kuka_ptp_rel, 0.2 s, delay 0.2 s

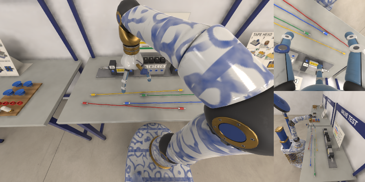R joints -39 -5 -7 95 -1 91 -58, 339 171 237, 0 0 -100, 0 100 0, 142, tips 0 -82 147, 71 41 147, -71 41 147. Torso joints 399. Base. Head 0 53. Camera 15 151 566, 61 0 -79, 0 -100 0

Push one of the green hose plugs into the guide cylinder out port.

PTP_REL {A1 -0.04, A2 0.02, A3 -0.02, A4 -0.10, A5 0.00, A6 0.08, A7 0.02}
SET_torso({t1 -18.1})
